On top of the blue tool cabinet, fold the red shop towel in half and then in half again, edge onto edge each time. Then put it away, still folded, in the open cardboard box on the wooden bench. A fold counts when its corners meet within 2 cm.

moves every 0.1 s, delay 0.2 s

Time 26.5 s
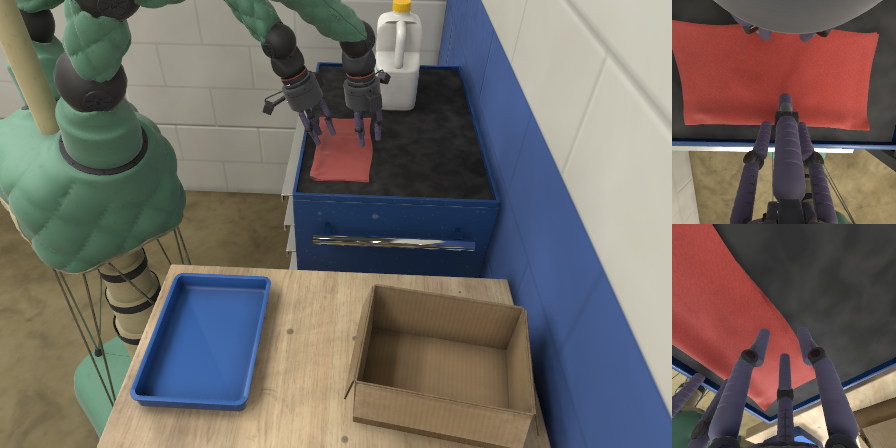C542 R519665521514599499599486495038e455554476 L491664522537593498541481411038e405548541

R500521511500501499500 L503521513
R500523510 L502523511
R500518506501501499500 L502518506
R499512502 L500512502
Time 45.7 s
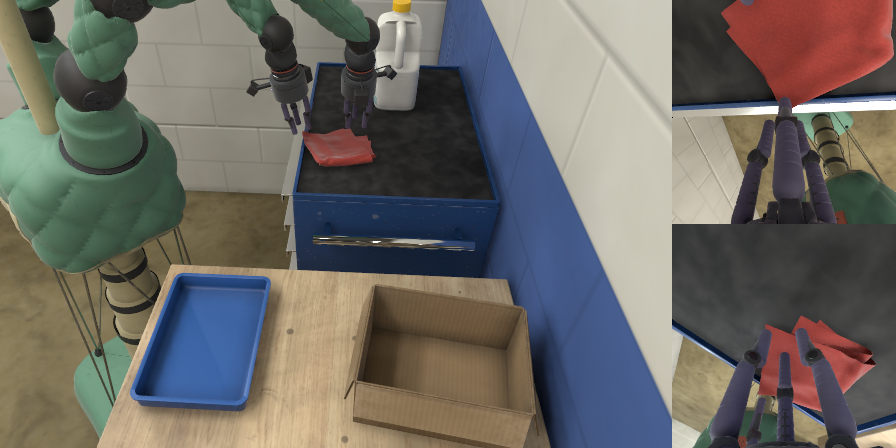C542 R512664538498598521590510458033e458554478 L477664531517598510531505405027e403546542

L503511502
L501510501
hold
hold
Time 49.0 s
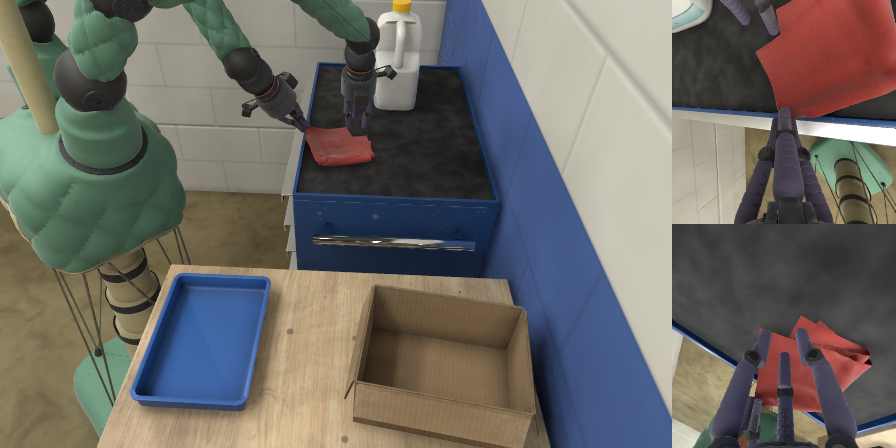C542 R512664538498598521590510458033e458554478 L479664532548581533538514409005e395549534

R494500503496483492500 L498501500
R493501504494478489500 L499502501499500498500
R492501504493474488500 L499502501499499497500
R492501505492472487500 L500502501
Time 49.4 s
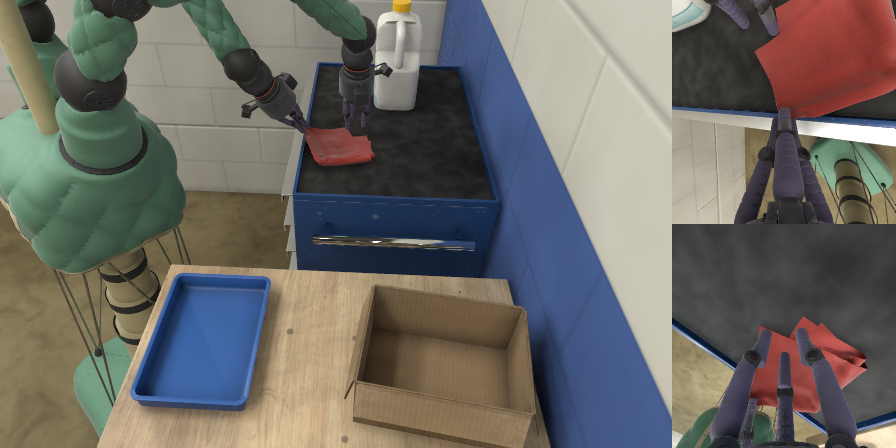C542 R511664538501598518595505469033e458553479 L479664532549581533538514409005e395549534

R492501504492471486500 L499503500500499497500
R492501505493471486500 L499503500500500497500
R492501504493473487500 L499503500500500497500
R492501504494476489500 L499501500500500497500
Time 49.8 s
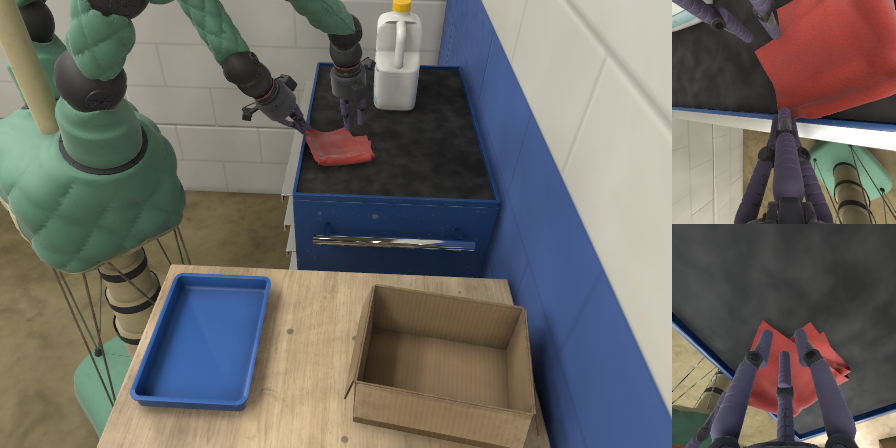C542 R509665540511599511599489499030e455552482 L479666532551580533539512409005e395550534

R494500503495480490500 L499501500
R495500503496484492500 L499500500
R496499502497490495500 L499500500500500499500
hold
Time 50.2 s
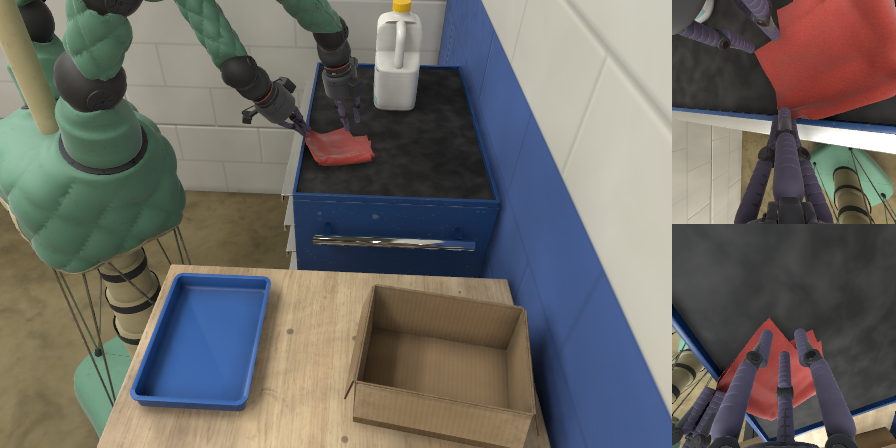C542 R508666541520598509594478526030e452551483 L479667532553579533540511409005e394552534

hold
R498499500
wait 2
R499503500
R499511499
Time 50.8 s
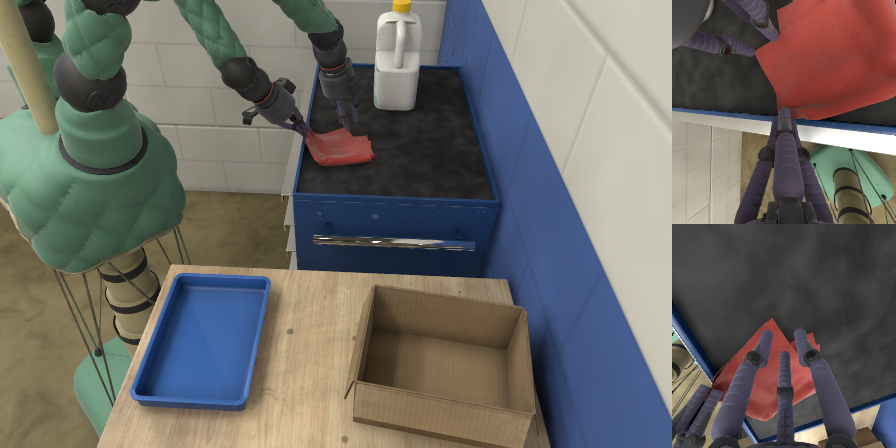C542 R507666541523597508592476532030e451551483 L479667532553578532540511409005e394552534

R499517499
R499518499
R500514500
R499509501
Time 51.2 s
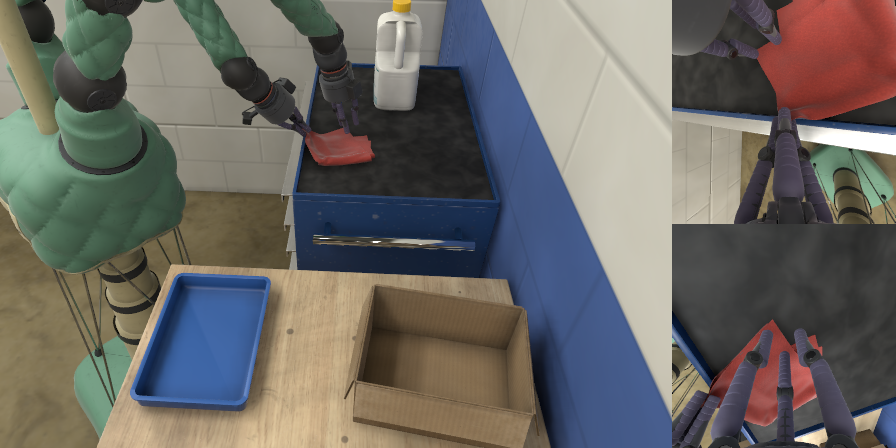C542 R507668541522597508592476532030e452553484 L479667532553578533540511409005e394552534

R499509501
R498509500500500500500
R498509500
hold
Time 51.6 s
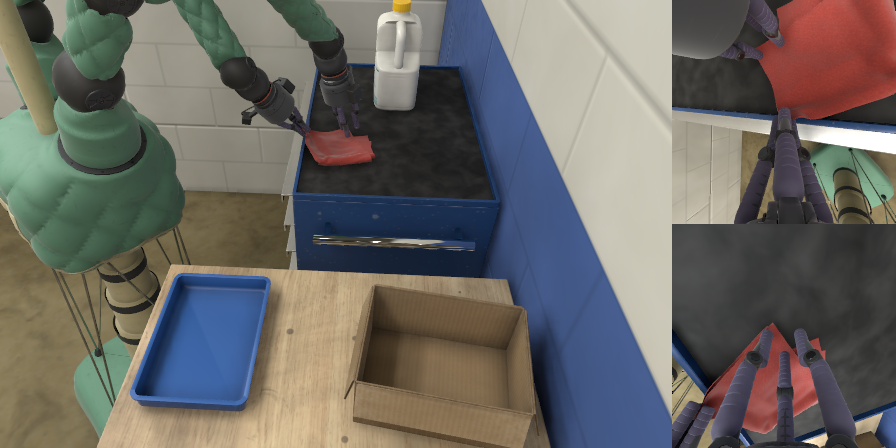C542 R508671541523597508592476532030e453555485 L479667532553578533540511409005e395552534

hold
R497509500500500500470
R497506500
R497505500
R496503499
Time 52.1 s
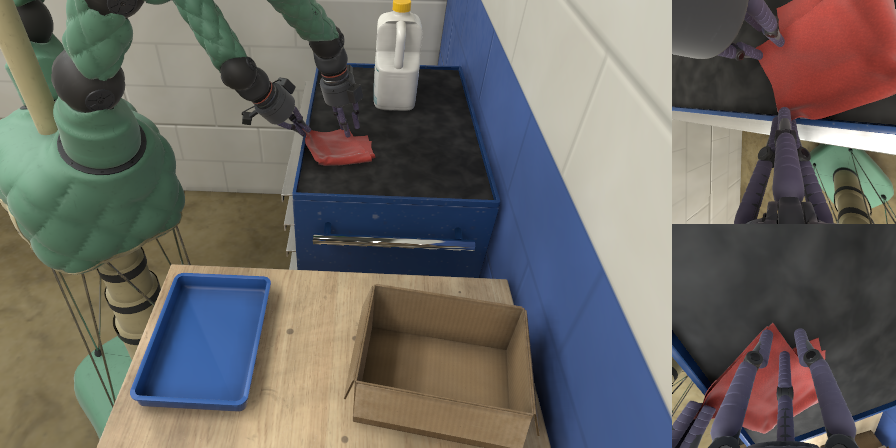C542 R508671541523597507592476531030e453555485 L479667532553578533540511409005e395553534

hold
hold
hold
R497501500
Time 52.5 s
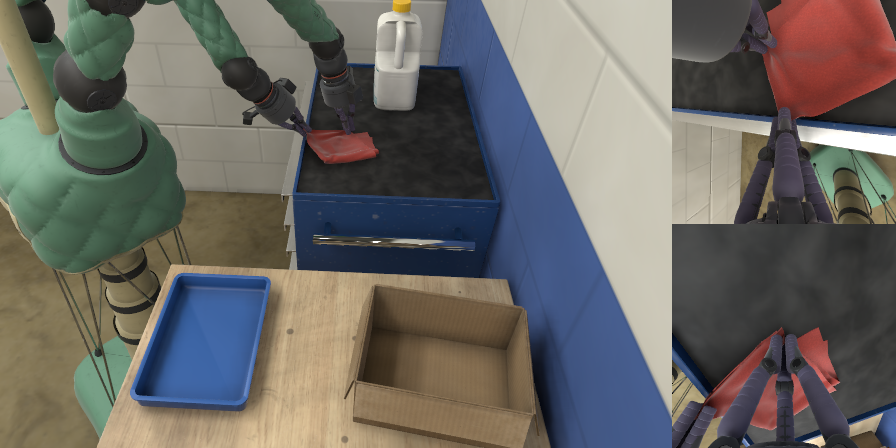C542 R508672541523597507592476532005e453555485 L480667532553578532540511409005e395552534

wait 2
R499492500500501500500 L500490501501501500500
R501483499500502500500 L501481502503503500500
R504467498500504500500 L504466503506505501500
R507454497500506500500 L505455503508507501500
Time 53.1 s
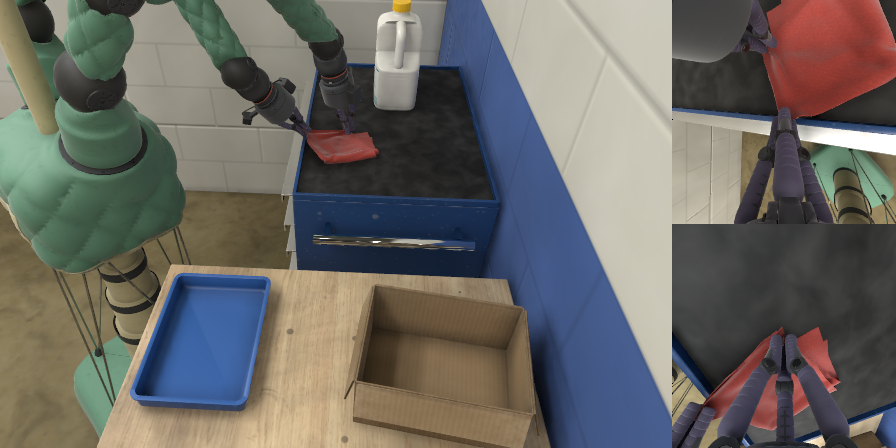C542 R508671541523597508592476531005e452555485 L479667532553578533539511409005e394552534

R509446497500507500500 L507448504510508502500
R510443496500508500500 L508445504511510502500
R511442496500509500500 L510443505512511502500
R512442496500511500500 L511442506514512502500
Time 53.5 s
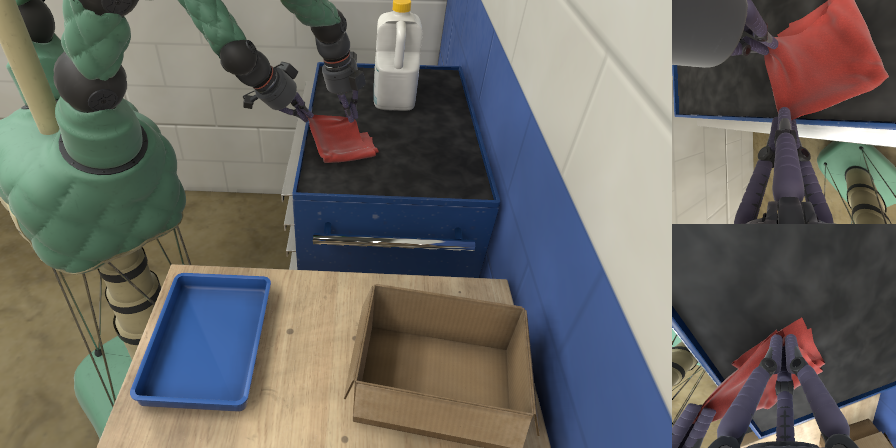C542 R510660541524597507593476526005e450549482 L481655533555576535533518407005e391545534

R512441496500511500500 L511441506514513503500
R512441496500512500500 L510441506515513503500
R512440496500511500500 L510441506514513503500
R511440497500510500500 L510441505513512502500
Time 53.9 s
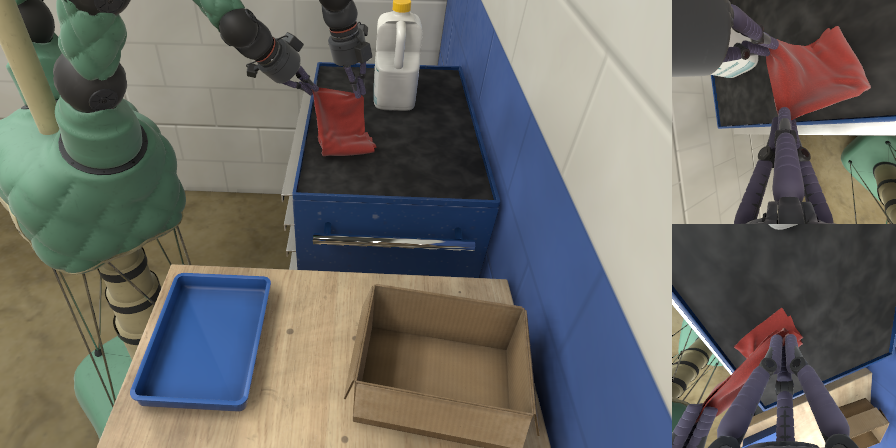C542 R514642539524597504596476516005e447542479 L485637535557573538521532408005e387537534

R509441497500509500500 L509441505512511502500
R509442497500509500500 L508442505512510502500
R508445497500508500500 L507445505511509501500
R507450497500507500500 L506450504509508501500
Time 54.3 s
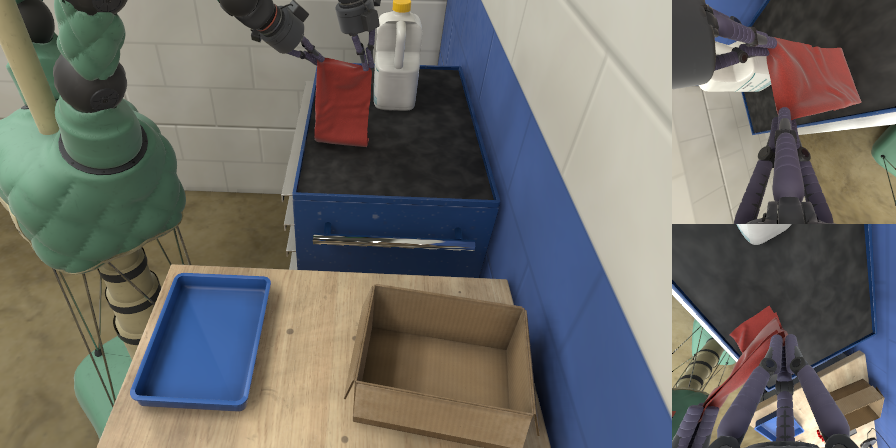C542 R518624538524597502597475505005e445536477 L489619536560569540507546411005e382530535

R505459497500505500500 L505459503507507501500
R503468498500504500500 L503468502505505501500
R501479499 L502479501
L500488501502501500500
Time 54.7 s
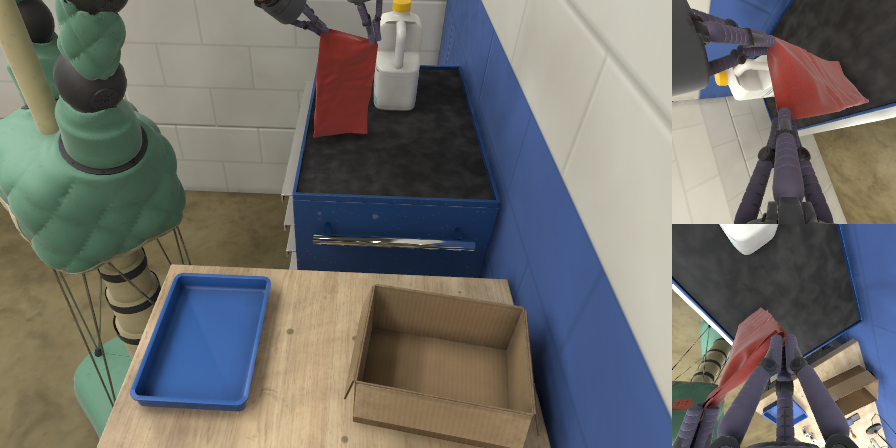C542 R521608537524597500597476497005e444533477 L491604538563566542498555416005e378525536

hold
hold
L498498500
hold
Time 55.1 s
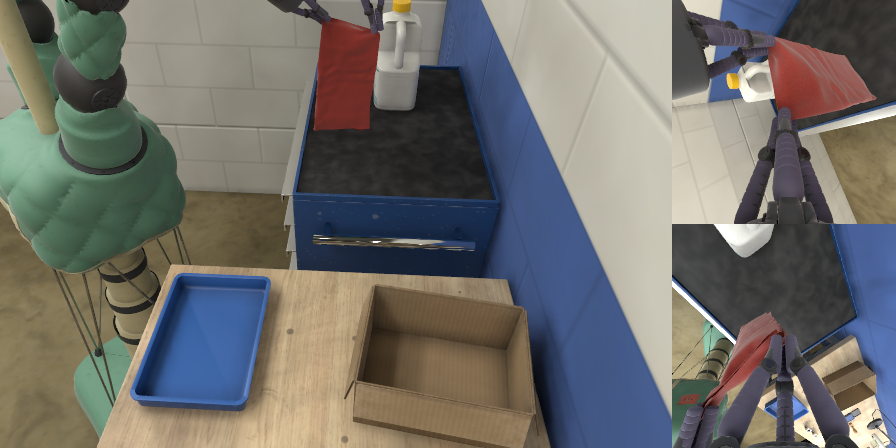C542 R521604537524597499597476495005e444532477 L492599538564565542496557418005e377523536

hold
R498498500500501500500
hold
hold
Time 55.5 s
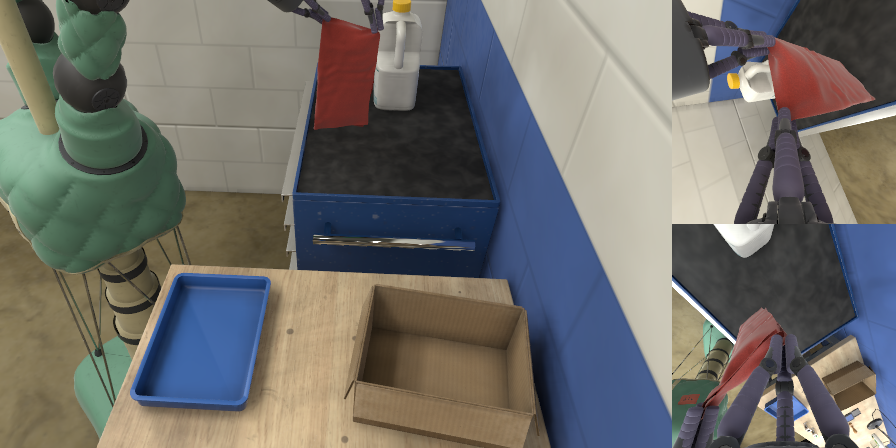C542 R521603537524597499597476495005e444532477 L492599538564564542496557418005e377523536

hold
hold
hold
hold
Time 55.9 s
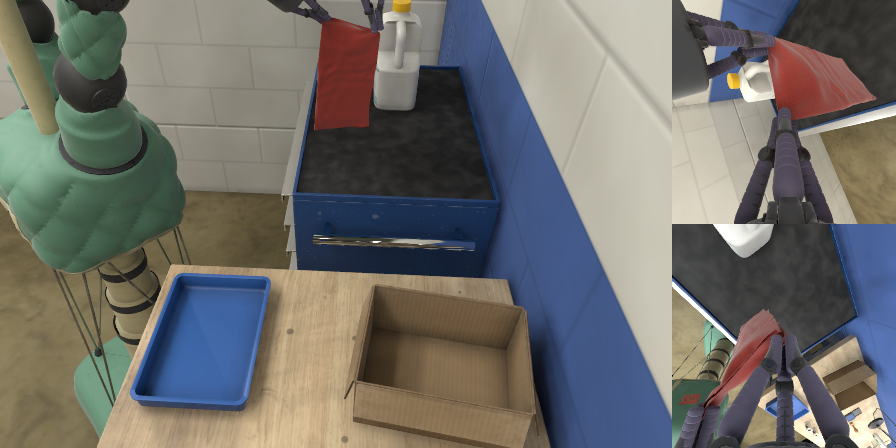C542 R521603537524597499597476495005e444532477 L492599538564564542496557418005e377523536

hold
hold
hold
hold
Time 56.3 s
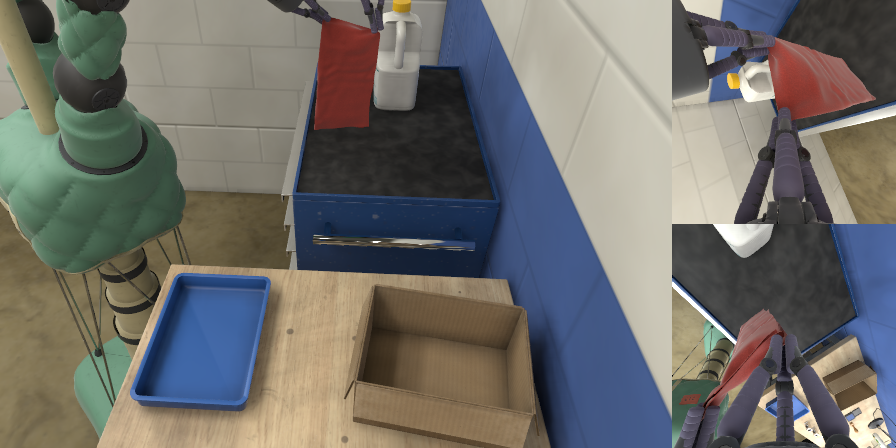C542 R521603537524597499597476495005e444532477 L492599538564564542496557418005e377523536

hold
R498498499501500500500 L498499500499501500500
R499498498506500499500 L498500501493501500500
R499498496512500499500 L498501502487501501500
R499498495517500499500 L499502503481500501500
R499499494519500499500 L499502502479500501500
